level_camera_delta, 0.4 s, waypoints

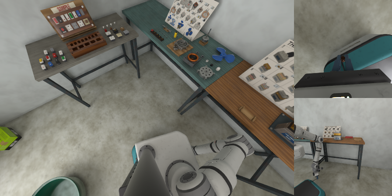R 381 1170 -73, 0 100 -1, -16 -1 -99, 12. Base. Head 74 66. Camera 1463, 0 91 41, 100 0 0

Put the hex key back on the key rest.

R503500524500470500488 B500500500 E499500
